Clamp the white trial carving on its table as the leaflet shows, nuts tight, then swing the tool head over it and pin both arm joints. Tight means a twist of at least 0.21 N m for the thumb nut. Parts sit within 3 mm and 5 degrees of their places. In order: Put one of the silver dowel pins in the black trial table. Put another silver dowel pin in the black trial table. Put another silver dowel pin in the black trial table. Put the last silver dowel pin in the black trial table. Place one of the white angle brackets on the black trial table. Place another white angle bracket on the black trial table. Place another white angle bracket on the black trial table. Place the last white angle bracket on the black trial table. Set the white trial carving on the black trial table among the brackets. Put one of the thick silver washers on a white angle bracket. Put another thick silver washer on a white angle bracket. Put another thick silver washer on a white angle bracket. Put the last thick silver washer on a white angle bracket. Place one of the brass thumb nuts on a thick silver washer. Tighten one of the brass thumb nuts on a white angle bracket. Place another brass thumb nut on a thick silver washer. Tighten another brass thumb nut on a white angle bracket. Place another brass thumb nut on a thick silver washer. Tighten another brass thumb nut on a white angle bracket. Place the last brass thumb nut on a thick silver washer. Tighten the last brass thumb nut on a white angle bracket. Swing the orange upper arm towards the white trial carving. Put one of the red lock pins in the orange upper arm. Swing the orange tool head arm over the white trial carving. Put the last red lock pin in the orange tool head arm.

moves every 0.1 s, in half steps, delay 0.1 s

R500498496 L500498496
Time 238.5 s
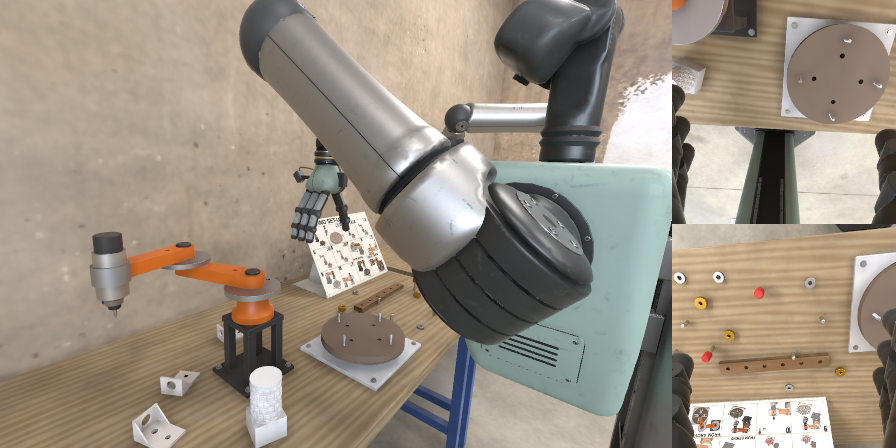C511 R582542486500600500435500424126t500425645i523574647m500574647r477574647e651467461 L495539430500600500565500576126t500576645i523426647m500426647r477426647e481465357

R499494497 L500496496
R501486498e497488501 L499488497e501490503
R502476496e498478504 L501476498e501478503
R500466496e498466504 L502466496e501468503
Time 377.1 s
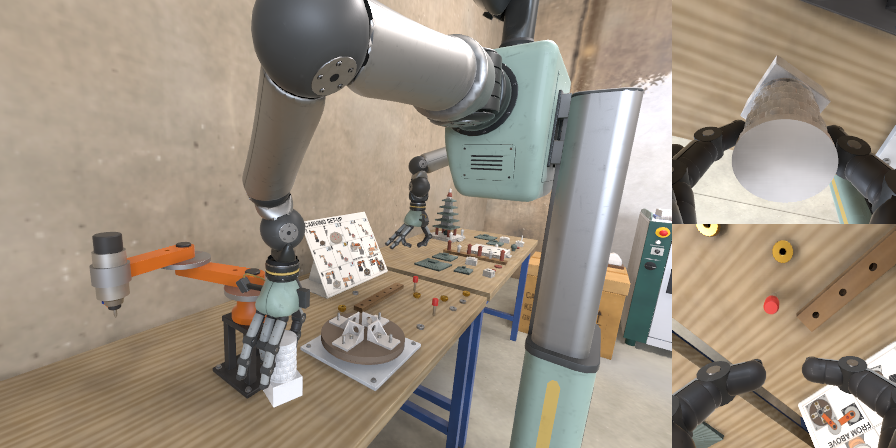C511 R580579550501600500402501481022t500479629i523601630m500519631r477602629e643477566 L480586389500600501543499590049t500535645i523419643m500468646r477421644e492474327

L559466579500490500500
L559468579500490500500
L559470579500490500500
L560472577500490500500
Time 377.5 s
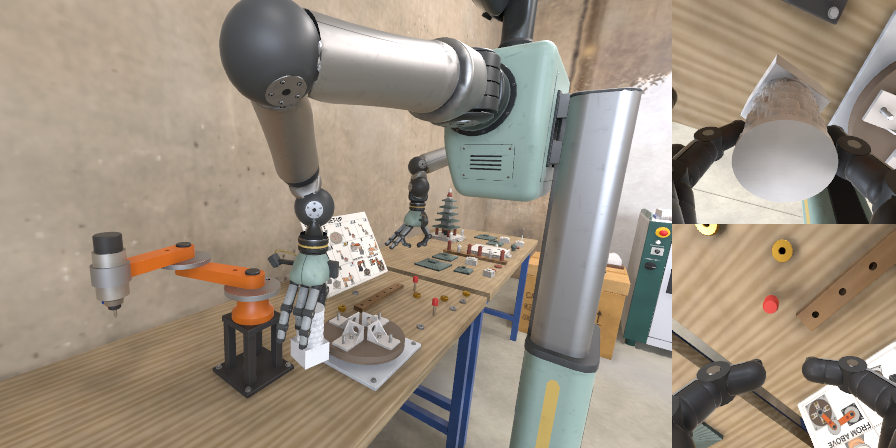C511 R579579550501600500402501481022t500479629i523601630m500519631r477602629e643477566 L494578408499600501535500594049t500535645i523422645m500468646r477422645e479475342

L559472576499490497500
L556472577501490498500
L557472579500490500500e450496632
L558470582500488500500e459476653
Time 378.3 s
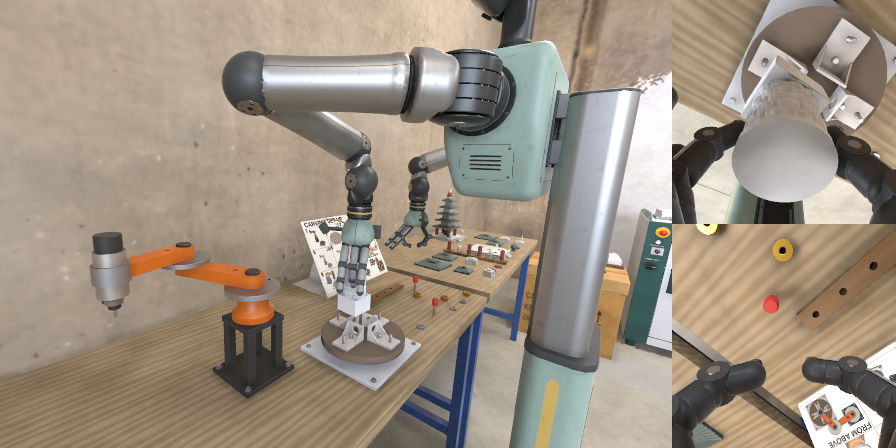C511 R580579550501600500402501481022t500479629i523601630m500519631r477602629e644477566 L517569441499600500521500598049t500535645i523422645m500468646r477422645e465469400

L535522540501492498500e511518570
L518536521501494498500
L506540506
L501532498
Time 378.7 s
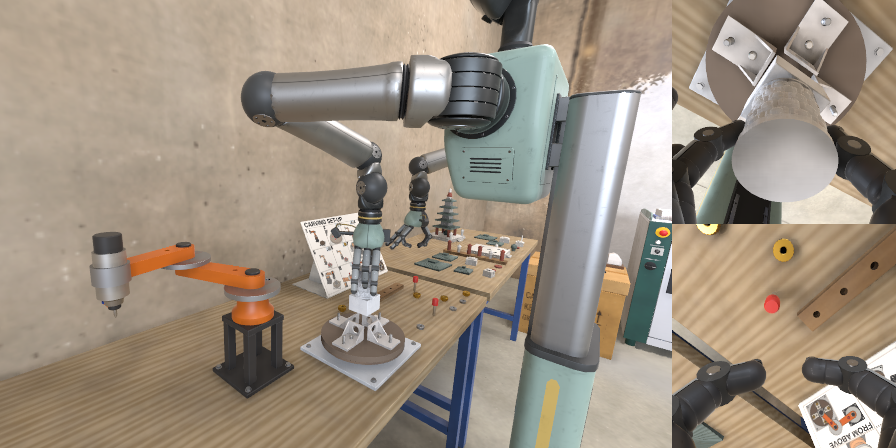C511 R580579550500600500402500481022t500479629i523601630m500519631r477602629e644478566 L522577447500600500517500599049t500535645i523422645m500468646r477422645e467474411

L500520496
L502506496
hold
hold
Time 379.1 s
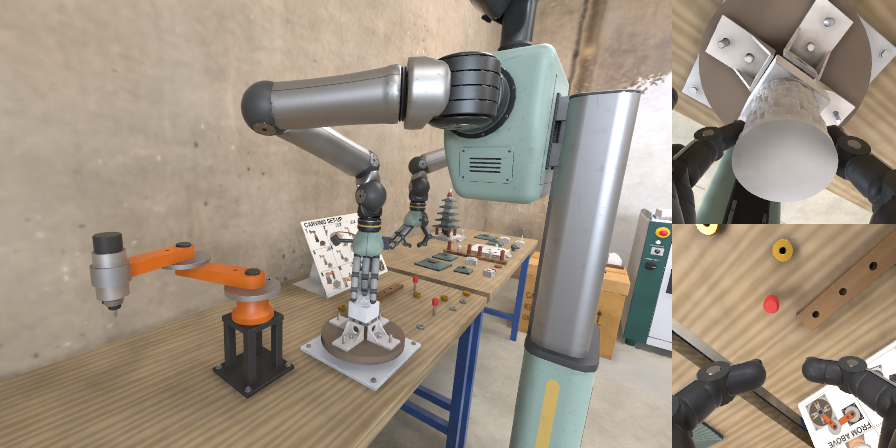C511 R580579550501600500402501481022t500479629i523601630m500519631r477602629e644478566 L522579447500600500517500599049t500535645i523422645m500468646r477422645e467476411

hold
hold
hold
L500498496
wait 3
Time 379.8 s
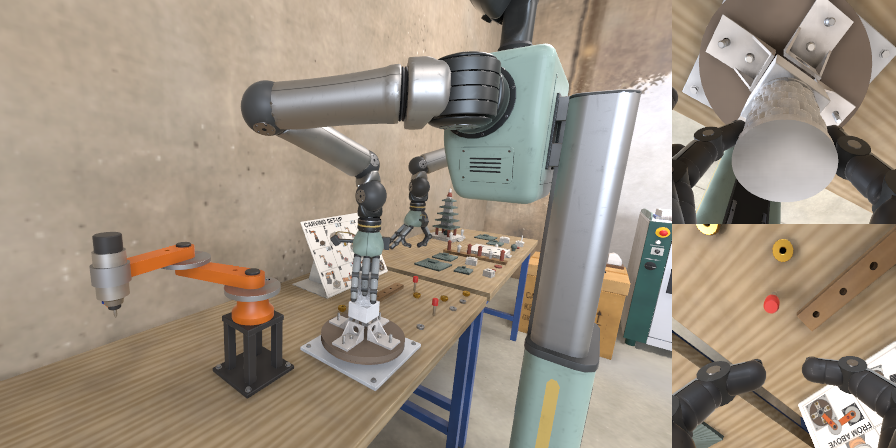C511 R580579550501600500402501481022t500479629i523601630m500519631r477602629e644478566 L522579447500600500517500599049t500535645i523422645m500468646r477422645e467476411

L501500498500498500500
L500504500
L500508500502498501500
L501510498502498501500
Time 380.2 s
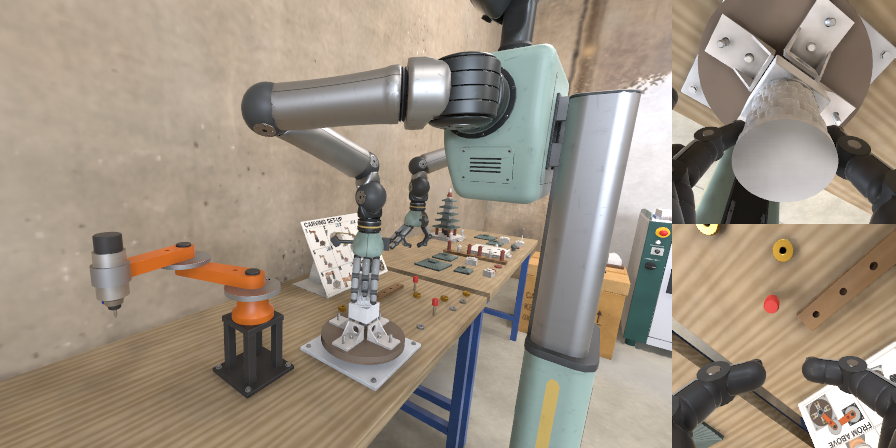C511 R580579550501600500402501481022t500479629i523601630m500519631r477602629e644478566 L522580447500600501516500599049t500535645i523422645m500468646r477422645e467477411

L501510498500498500500
L501508498
L502508496
L502508496
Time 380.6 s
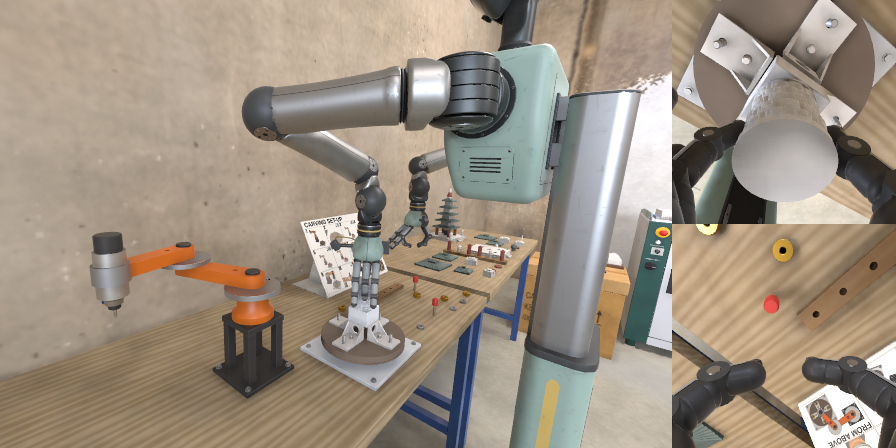C511 R580579550501600500402501481022t500479629i523601630m500519631r477602629e644478566 L522583447500600500515500599049t500535645i523422645m500468646r477422645e467479411

L499508497
L499508497
L500508496
L502508496
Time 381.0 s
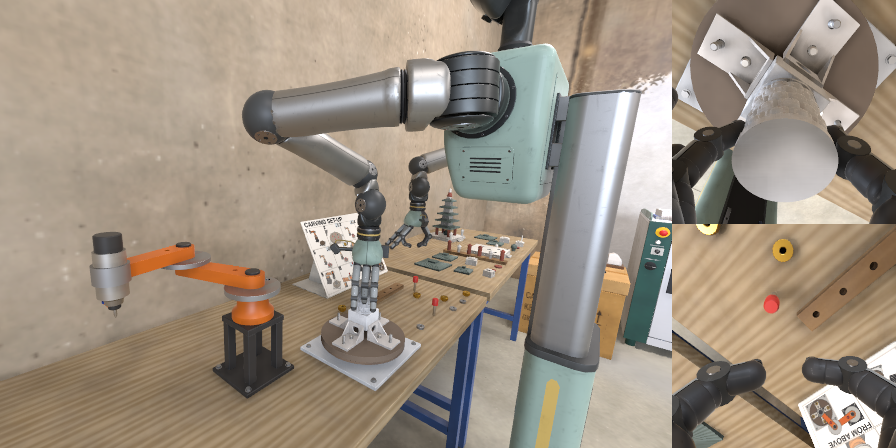C511 R580579550501600500402501481022t500479629i523601630m500519631r477602629e644478566 L522585447500600500515500599049t500535645i523422645m500468646r477422645e467481411

L502508496
L501508498
L501508498
L501508498
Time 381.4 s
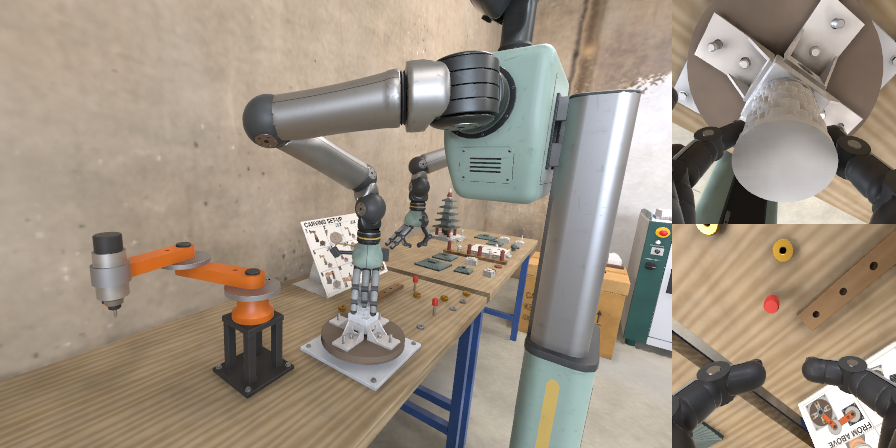C511 R580579550501600500402501481022t500479629i523601630m500519631r477602629e644478566 L522587447500600500515500599049t500535645i523422645m500468646r477422645e467483411

L500508496
L502508496
L501508498
L501508498
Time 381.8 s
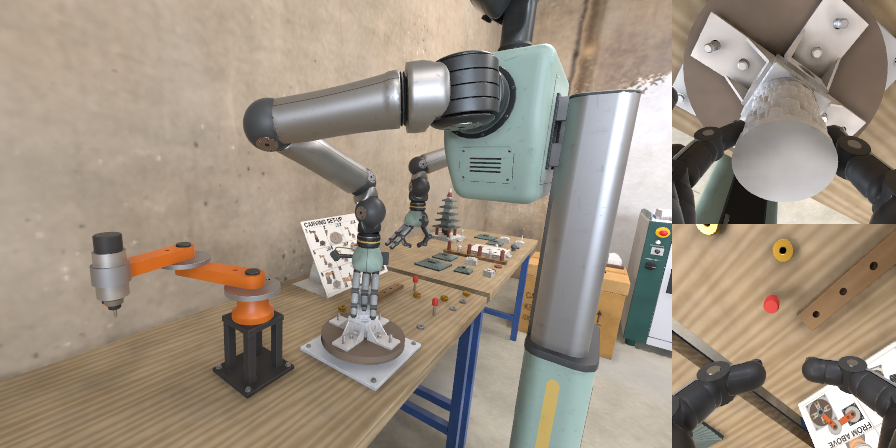C511 R580579550501600500402501481022t500479629i523601630m500519631r477602629e644478566 L522589447500600500515500599049t500535645i523422645m500468646r477422645e468484411

L501508498
L501506498
hold
hold
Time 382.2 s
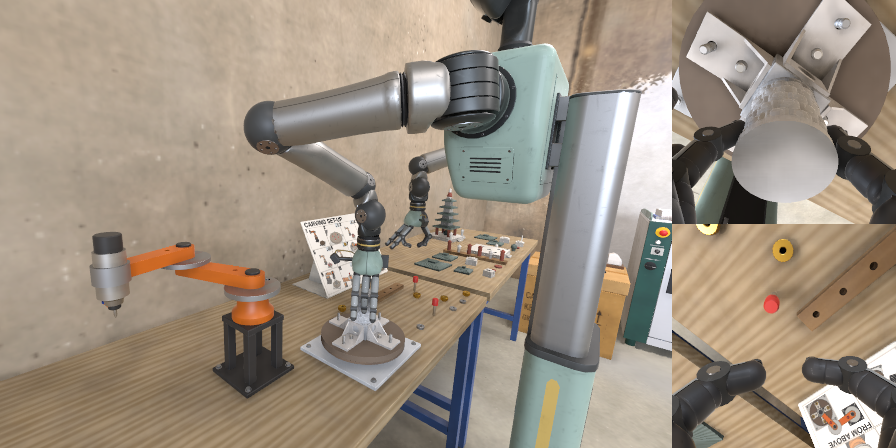C511 R580579550501600500402501481022t500479629i523601630m500519631r477602629e644478566 L522591447500600500515500599049t500535645i523422645m500468646r477422645e468485411

R499482497500498500500t500496500m500503500 L502502496t500490498m500516496
R498466495500494500500t500494500m500506500 Lt500499500m500501500
R497460480499482502500t500494500 Lt500501500m500499500
R495464463499468502500 Lt500501500
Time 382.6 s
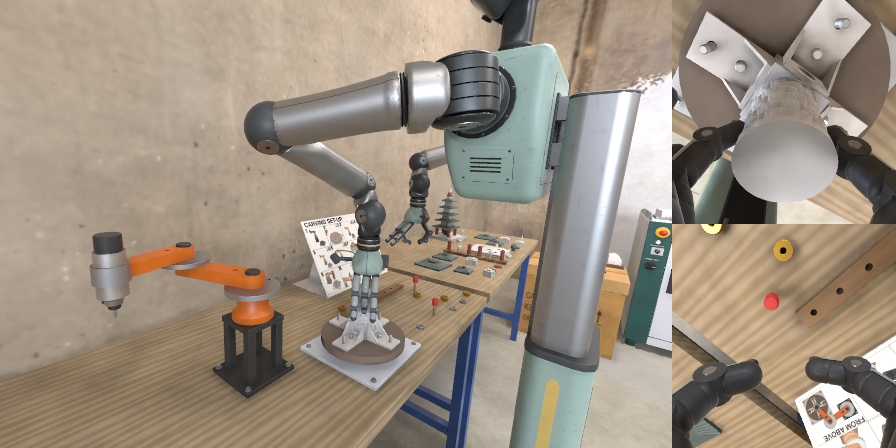C511 R579574549500600499403500475031t500475629i523601630m500524631r477602629e645476566 L522591447500600500515500599052t500536645i523422645m500466646r477422645e468486411

R492486436499456502500 Lt500501500
R490514415499450502500 Lt500501500m500499500
R491534404499448502500 Lt500505500i500498499m500495500r500498499
R493544400499448502500e434532504 L499498497t500509500i500487493m500490500r500488494
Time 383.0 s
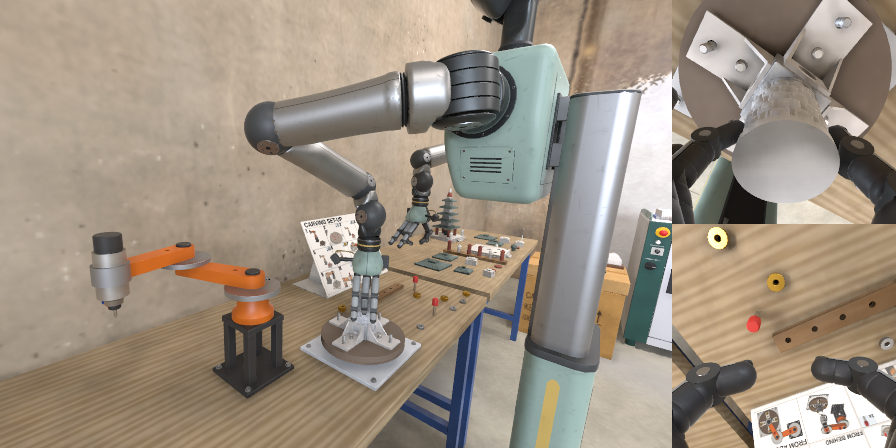C511 R577577530499600498421498438035t500473629i523601630m500525631r477602629e637479567 L522591447500600500515500599057t500539645i523421645m500464646r477421644e468486411

R493546398498448504500e427534501 L499484497t500512500i500486492m500490500r500486492
R494546399496448503500 L499464497t500507500i500486492r500486492
R492546402496448503500 L497440496i500487491r500487491
R491546404496448503500 L496424491i500489492r500489492
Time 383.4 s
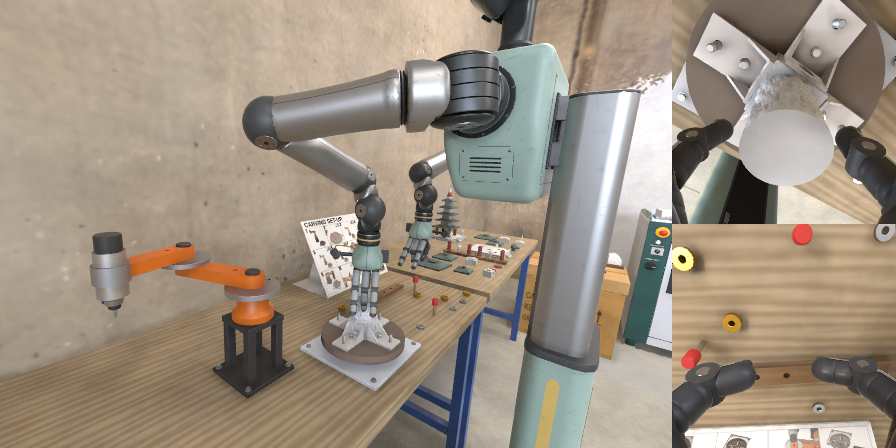C511 R575586511498600496447496415035t500473629i523601630m500525631r477602629e620488566 L522584446500600500515500599073t500547645i523406636m500456646r477406636e467481410

R490546403496448503500 L486424476i500492494r500492494
R489546400497448501500 L471436461e486442438
R491546401497450501500 L454468443i500498498r500498498
R490550406497450501500e418554450 L442498427
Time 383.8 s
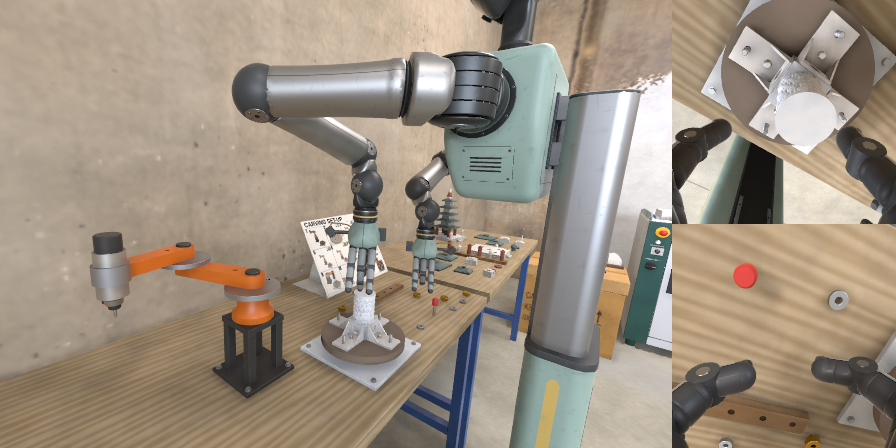C511 R573597490500600493483493402035t500473629i523601630m500525631r477602629e600501558 L516571439499600501515499599074t500547645i523399631m500455646r477399631e464470397

R492560420497452501500e434552450 L438518418
R492566436497458501500e456550455 L437524420i500497497
R498564462497470501500e482540467 L440526426r500497497
R502558485499482502500e499530481 L445522431
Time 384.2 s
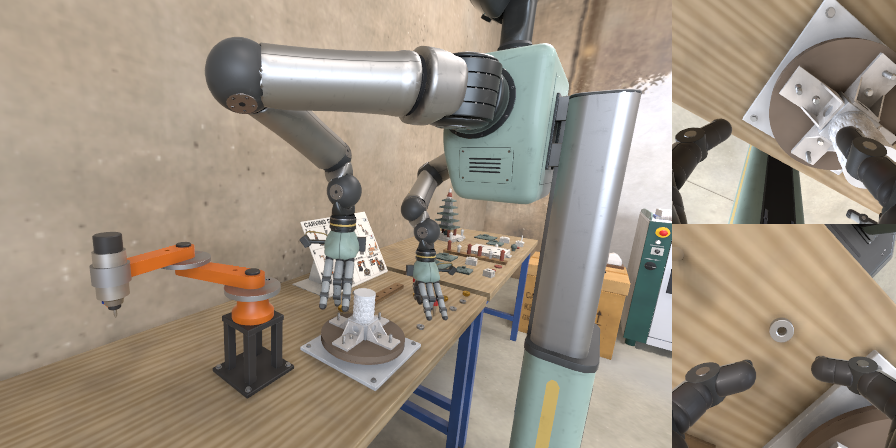C511 R570611476502600492514492401035t500473629i523601630m500525631r477602629e589511548 L501576422500600501515499599074t500547645i523399631m500455646r477400631e468472366

R503544499499492502500 L452516442
R503530504 L460512453
R503514504 L473508467
R502504501 L483506477
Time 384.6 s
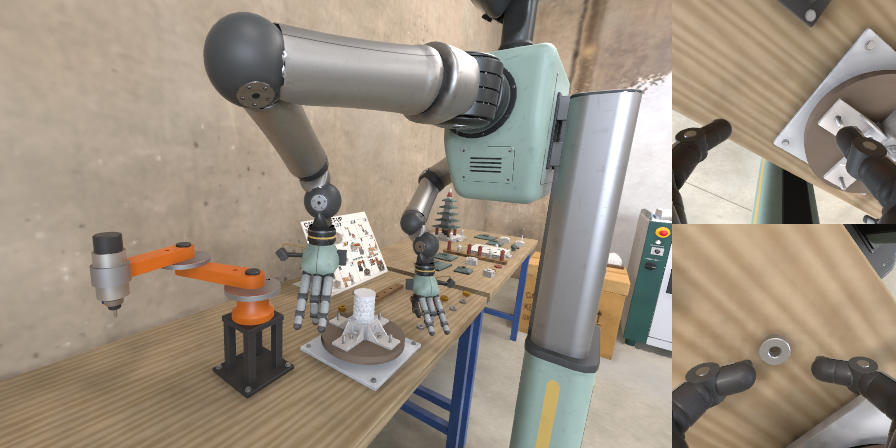C511 R571618476502600492518492402035t500473629i523601630m500525631r477602629e591515547 L492579411500600501515499599074t500547645i523399631m500455646r477399631e475473349

L493502487
hold
hold
hold
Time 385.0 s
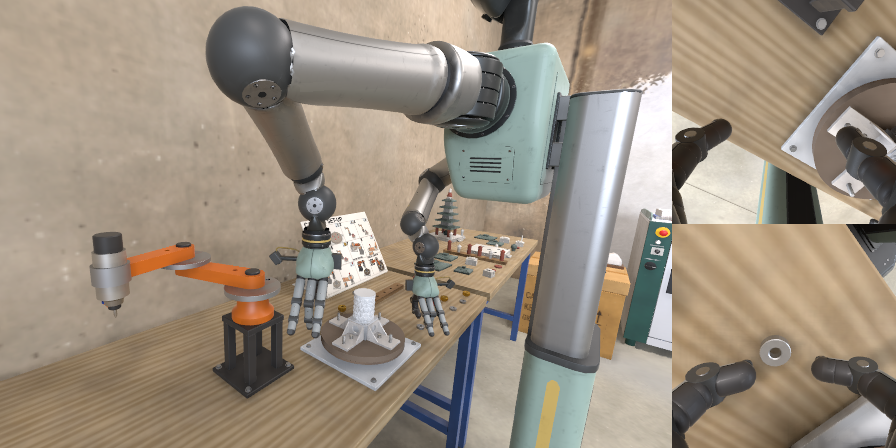C511 R571618476502600492518492402035t500473629i523601630m500525631r477602629e591515547 L491580409500600500515500599074t500547645i523399631m500455646r477399631e476473346

hold
hold
R502498501 L504498502
hold
L504498502
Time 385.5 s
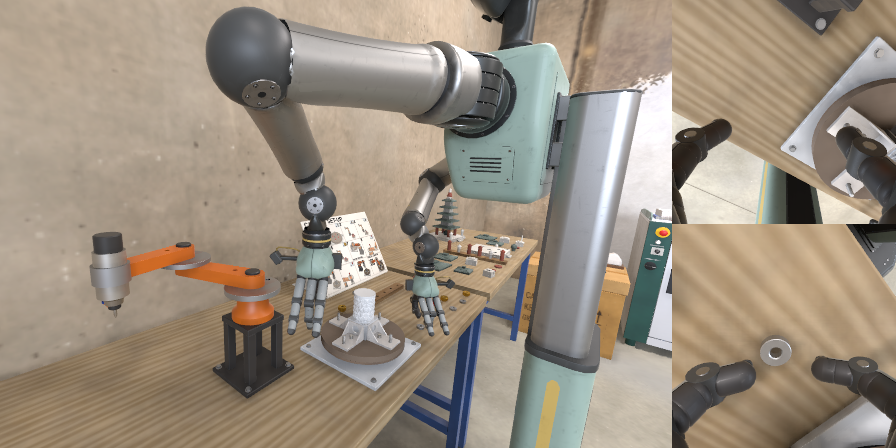C511 R570618476502600492518492402035t500473629i523601630m500525631r477602629e591515547 L491580410500600500515500599074t500547645i523399631m500455646r477399631e476473347

L504498502
hold
R504500502
R502504501
R502508501
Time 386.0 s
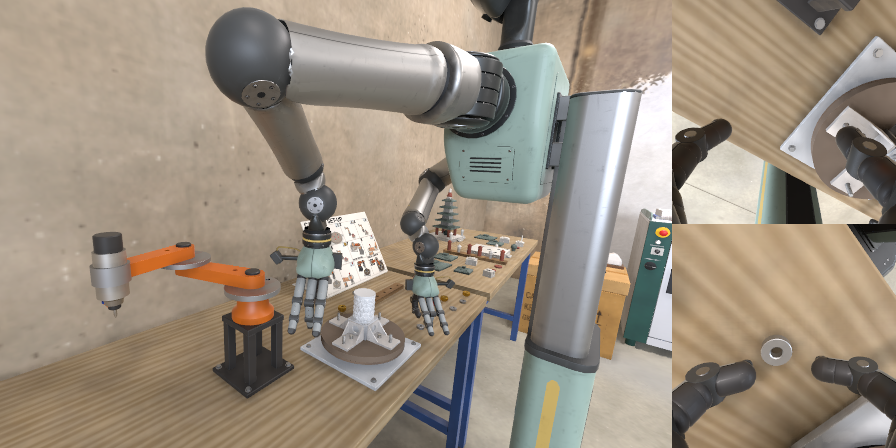C511 R570618477502600492518492402035t500473629i523601630m500525631r477602629e591515547 L491580410500600500515500599074t500547645i523399631m500455646r477399631e476473347

R502510501
R501512503
R502512501
R502510501
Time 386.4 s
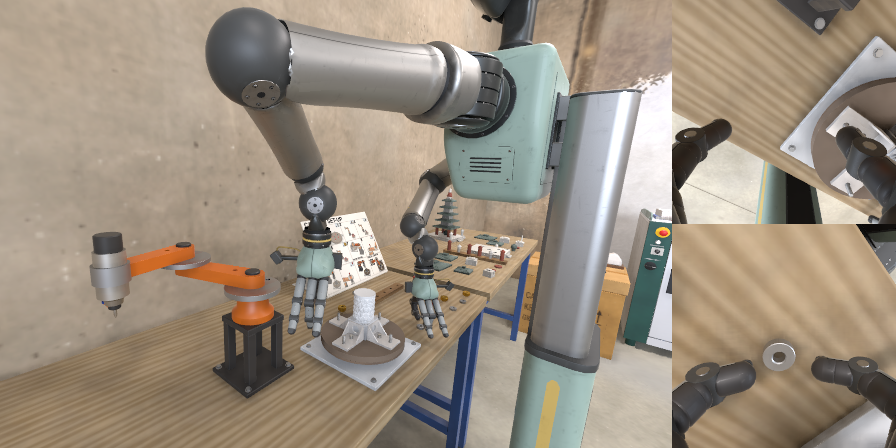C511 R570620477502600492518492402035t500473629i523601630m500525631r477602629e592516546 L491580410500600500515500599074t500547645i523399631m500455646r477399631e476473347

R502510501499500502500
R502512501
R502512501
R500510500
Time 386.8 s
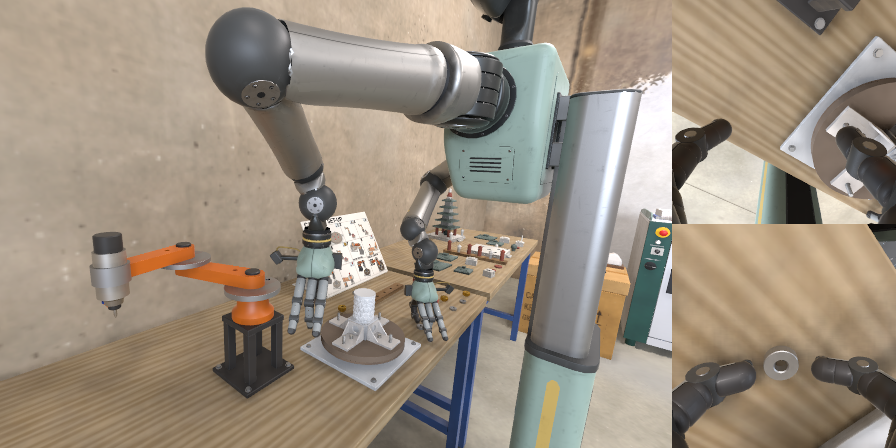C511 R570623477502600492518491402035t500473629i523601630m500525631r477602629e593517546 L491580410500600500515500599074t500547645i523399631m500455646r477399631e476473347

R501510498
R503498499
hold
hold
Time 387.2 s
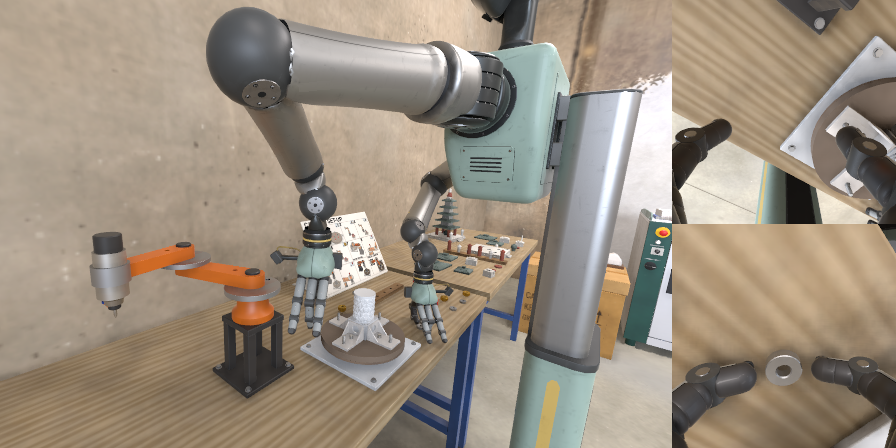C511 R570624477501600492518492402035t500473629i523601630m500525631r477602629e593517546 L491580410500600500515500599074t500547645i523399631m500455646r477399631e476473347

hold
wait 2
Rt500503500m500498499
R501500498t500507500m500494500
Rt500510500m500491500
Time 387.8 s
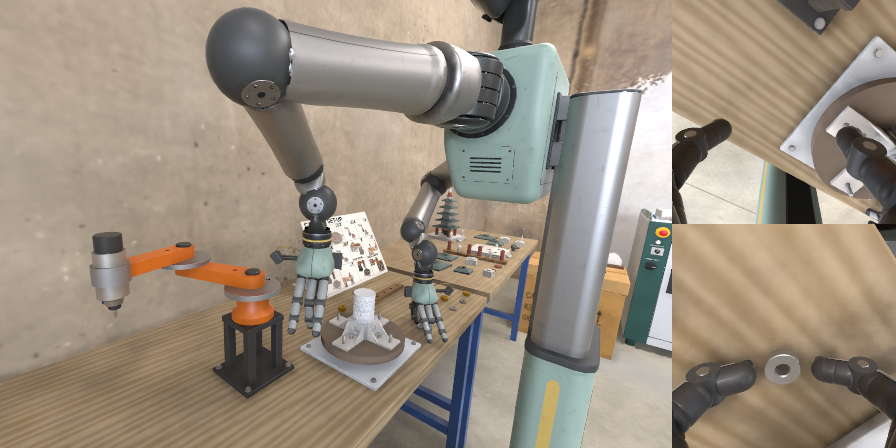C511 R570624477502600491518491402029t500476629i523601630m500522631r477602629e593517546 L491580410500600500515500599074t500547645i523399631m500455646r477399631e476473347

Rt500511500m500489500
Rt500498500m500499499
Rt500500498i500499500m500495497r500499501
Rt500504496i500497502m500488493r500496503
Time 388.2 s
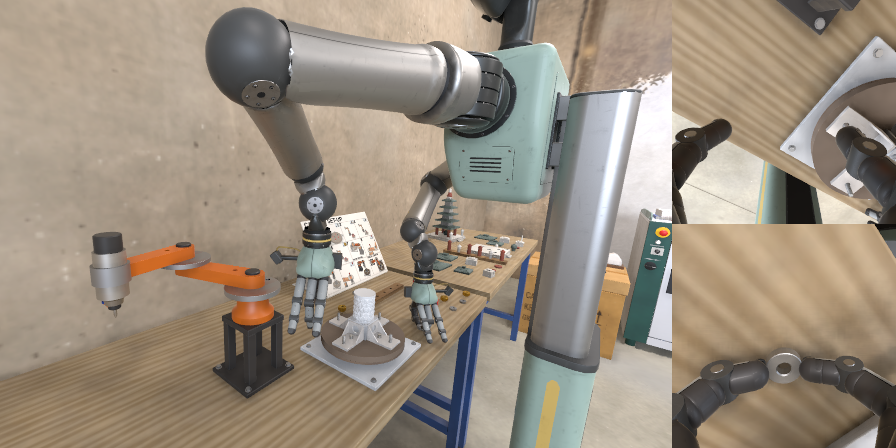C511 R570624477502600491518491402021t500479629i523601631m500518630r477602629e593517546 L491580410500600500515500599074t500547645i523399631m500455646r477399631e476473347

Rt500511494i500494505m500482490r500493506
Rt500510495i500495504m500486493r500493505
Rt500512495i500496503m500484492r500494505
Rt500512494i500497502m500483491r500494505
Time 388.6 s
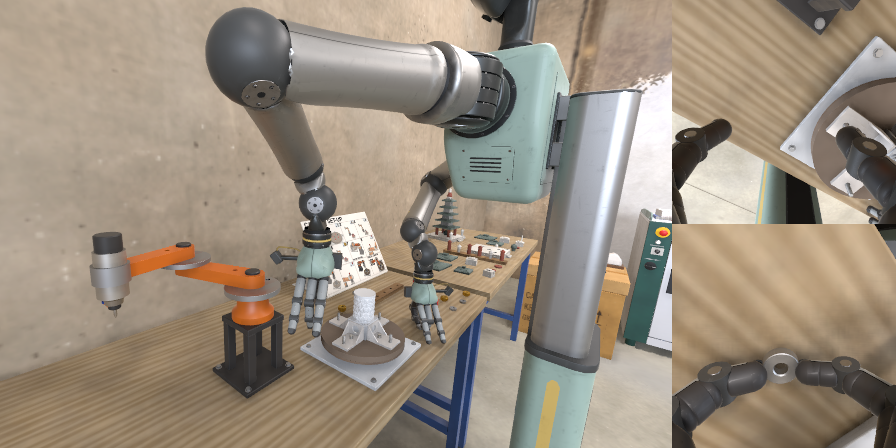C511 R570624477502600491518491402017t500480628i523592638m500515629r477595636e593517546 L491580410500600500515500599074t500547645i523399631m500455646r477399631e476473347

Rt500512494i500497502r500493504
hold
R503498499r500495503
R502486501r500493504
